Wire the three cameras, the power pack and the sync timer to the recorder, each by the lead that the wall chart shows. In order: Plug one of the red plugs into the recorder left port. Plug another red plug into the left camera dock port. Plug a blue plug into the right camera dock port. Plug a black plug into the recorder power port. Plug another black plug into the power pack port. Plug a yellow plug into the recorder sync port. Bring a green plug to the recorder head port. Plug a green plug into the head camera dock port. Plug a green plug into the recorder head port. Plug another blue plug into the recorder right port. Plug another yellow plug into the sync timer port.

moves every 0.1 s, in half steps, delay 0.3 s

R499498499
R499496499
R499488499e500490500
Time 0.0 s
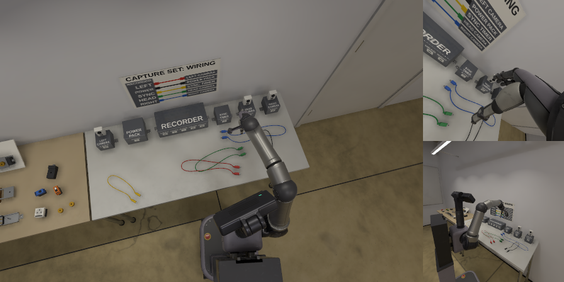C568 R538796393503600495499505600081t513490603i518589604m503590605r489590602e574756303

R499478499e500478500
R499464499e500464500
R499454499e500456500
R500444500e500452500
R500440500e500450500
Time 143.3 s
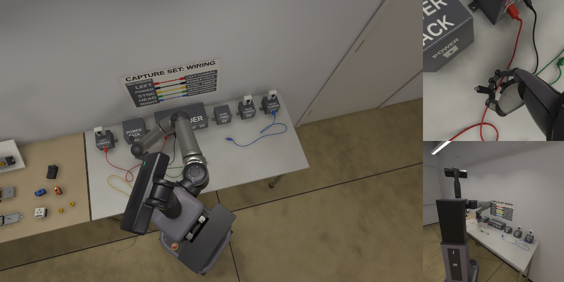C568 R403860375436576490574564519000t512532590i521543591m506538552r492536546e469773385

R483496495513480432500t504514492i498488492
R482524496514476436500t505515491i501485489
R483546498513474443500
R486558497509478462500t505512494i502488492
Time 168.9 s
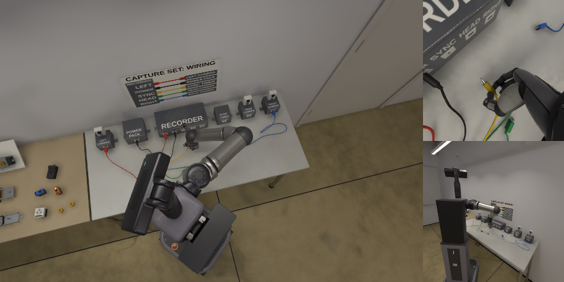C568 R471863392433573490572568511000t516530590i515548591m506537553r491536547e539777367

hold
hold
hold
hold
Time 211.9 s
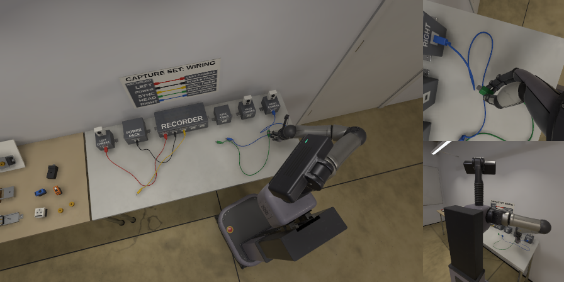C568 R589854410418547533546588489007t512529604i520549606m506550605r492536547e661773367

R467516535505484530500e474532519
R471514530503488525500t501511496m500495498
R471516528503488523500t501512496i499493498
R468516528505488524500
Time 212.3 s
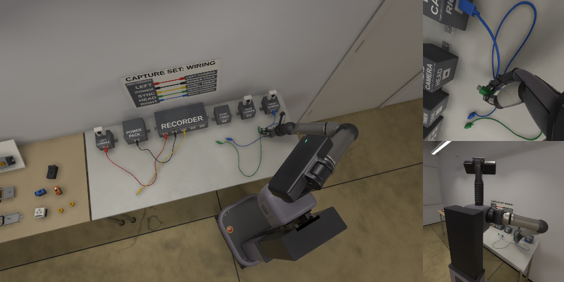C568 R580859417404523519523597498008t512529604i520549605m505550605r492536547e655777372

R468518533503490525500
R471518530502492524500
R481512520502496516500
hold
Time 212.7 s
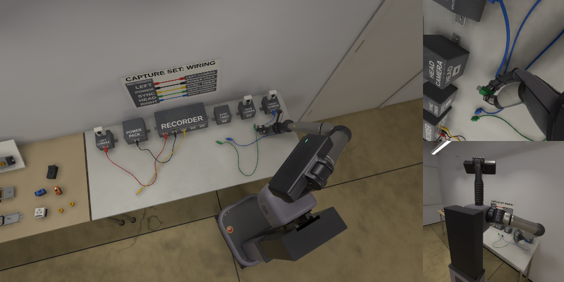C568 R575862422401509512509600501007t512529604i520549606m505550605r492536547e652787372

Rt501507498i499496498m500497499
hold
hold
Rt501509498i499495499
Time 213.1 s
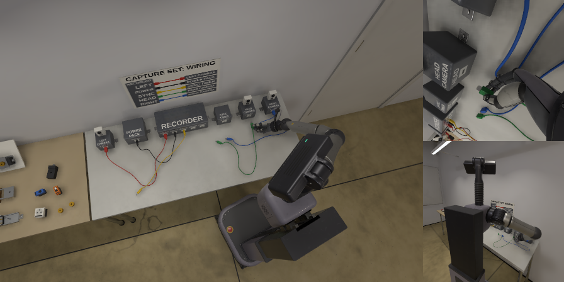C568 R572864425401502510502600501008t512529604i520549606m505550605r492536547e649792372

Rt501510497
hold
Rt501509498
Rt501507498
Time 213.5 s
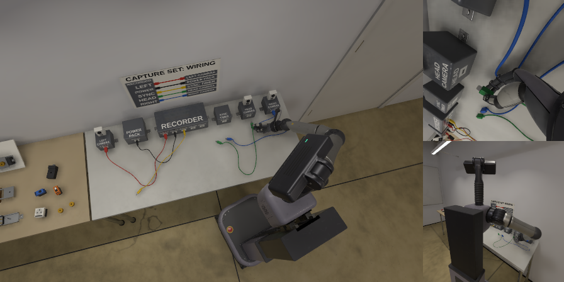C568 R572864425401502511502600501008t512529604i520549606m506550605r492536547e649792372

Ri500495498
Rt501506498m499497499r500500501
Rt501506499i500496499r500499502
Rt501507498i499496499r500499503
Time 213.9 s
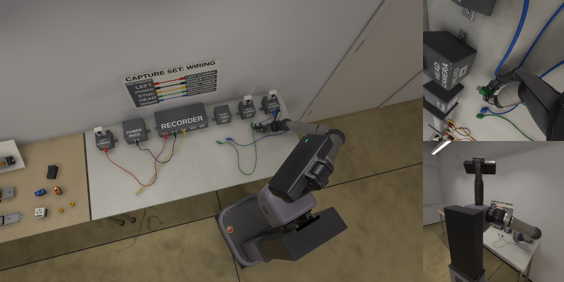C568 R572864425401502511502600501008t512529605i520549606m506551605r492536547e649792372

R497502511493498499500t502514496i498493498m500494498
R496506530483496498500t503522492i497489496m500490496r500500501
R493508545479494496500t503525489i497487495m500489495r500501498
R491510550479494496500t503525489m499489495
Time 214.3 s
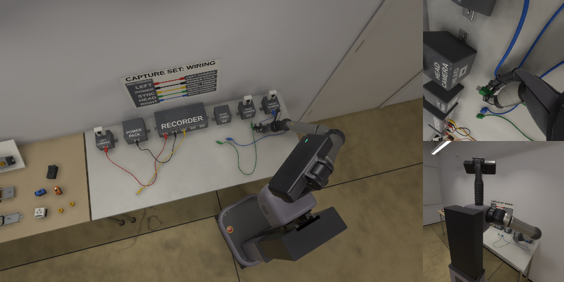C568 R573864425401502510502600500008t512529605i520548606m505550605r492535550e649792372

R491506541486496497500t504528487i498485494m499487494
R494502530t505530485i497483493m499486493r500500498
R496500516t505533482i496482492m498484492
Rt504529486i497484493m497486493r500501499
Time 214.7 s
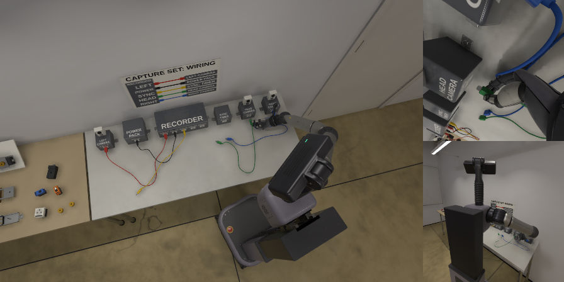C568 R571866434400505506504599488006t512530605i520548606m506550605r492536548e641795377

Rt504525489i498486494m496489495
R499498499m496488495
Rm499487494
hold
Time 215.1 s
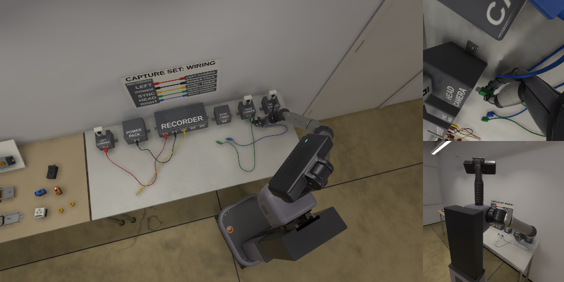C568 R571866436400505506504599487006t510530605i518548606m506550605r492537547e638795377

R499498499499500501500
R496500499493504507500
R494502497490506513500
R494502500e494522492
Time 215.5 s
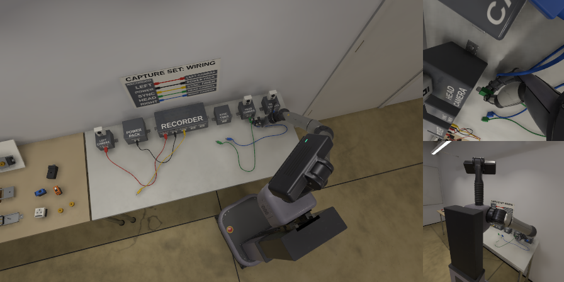C568 R571866436400505506504599487006t511530605i520547606m506550606r492537547e638795377

R497500503e496518496
R496500504e494512497
R496500507
R495500509
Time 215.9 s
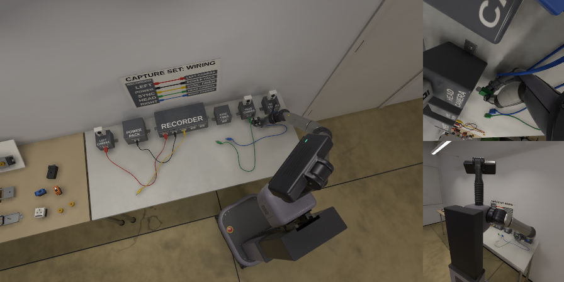C568 R570867436400500509498598483006t511530605i520547606m506550606r492537547e637798376

R495498509t505529487i497485494m498486493
R496498510500500500500t506532484i497484493m498485492
R496496510t507534482i497482492m499483491
hold
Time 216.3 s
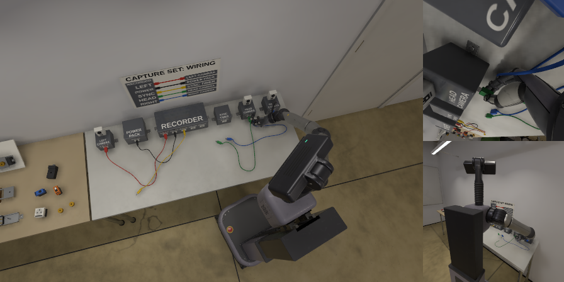C568 R570867437400500509498598483006t510530605i519547606m505550606r492537547e636799377

hold
Ri498482491
hold
hold
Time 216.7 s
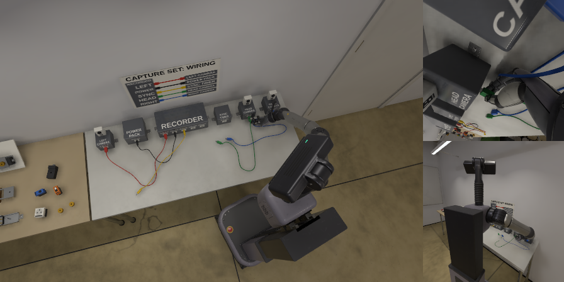C568 R570867438400500509498598482006t509530604i517548606m505550606r492537547e635799377

hold
R496496507
R495496511
R493494519
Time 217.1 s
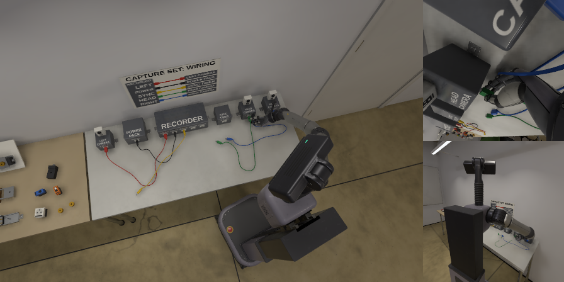C568 R570867438400500508498598482005t509530604i522546605m505550606r492537547e635799377

R493492524
R492490526
R492488526
hold
hold
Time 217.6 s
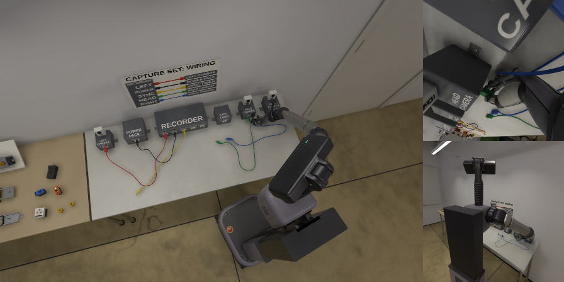C568 R570867439400500508499598482005t509530604i522546605m505550606r492537547e633800378

hold
R493494507
R496496499
R497498494
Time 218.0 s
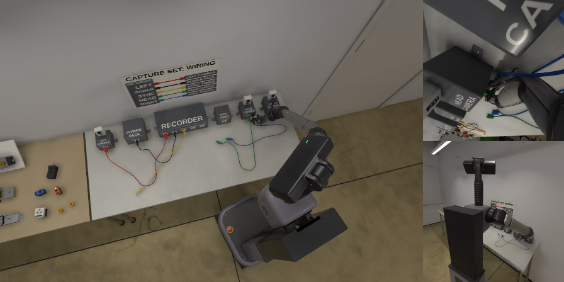C568 R570867440400500507499598481005t508531604i522547605m505550606r492537547e632800378

R498498490
hold
hold
hold
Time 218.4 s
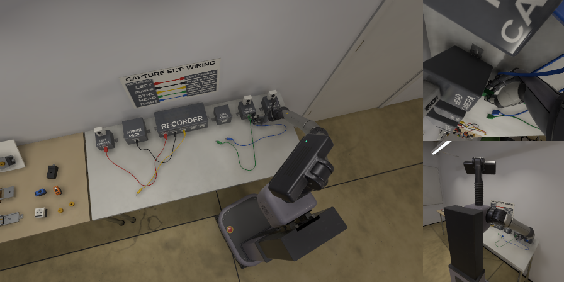C568 R570867439400500509498598482005t510530605i522547605m505550606r492537547e634799377

Ri494483492
Rt505525489i495489495m499489494r500499502
Rt503507497i498499498m500499498r500499504
Rt502494500i500509500m500506500r500498507
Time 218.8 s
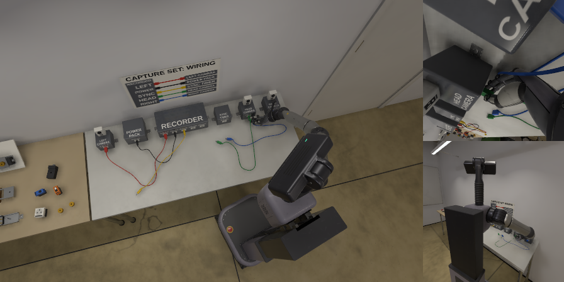C568 R570867439400500509498598483005t511530605i522547606m505550606r492537547e635799377

Rt502492500i500509500m500507500r500499505
R500500494t502491500i500509500m500507500r500499504
Rt501495500i500503500m500507500
Rt500499500
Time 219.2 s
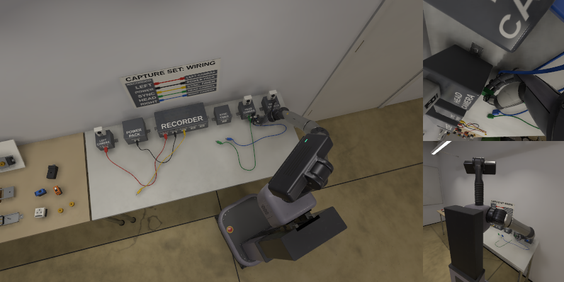C568 R569866439400499509498599483015t512526604i520554605m505553605r492535553e635799377

R503504497m500507501
R511504497
R524502498m500507501
R542498491500500497500m500507501
R553488482498498493500m500507501
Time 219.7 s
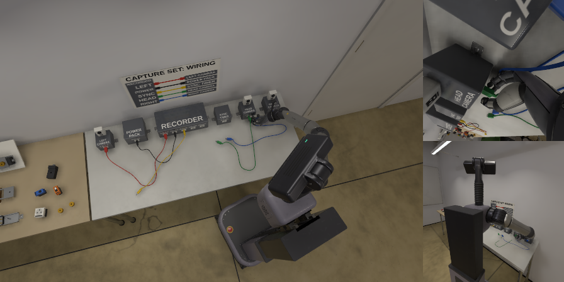C568 R569866439400499509498599483021t513522604i520557605m505554605r492534555e635799377

R553466459498496482500m500506501
R544442437497496472500
R532426423496496466500m500498500
R527426423496496466500m500496500
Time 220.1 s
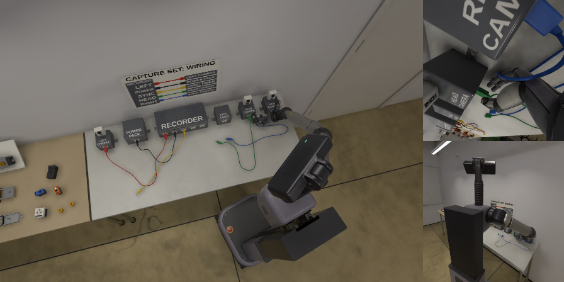C568 R576865437400502508501598482024t513522604i520557605m505560605r492534555e642795375

R521440437497496472500m500496500
R515456456497496480500
R508474474498498487500
hold
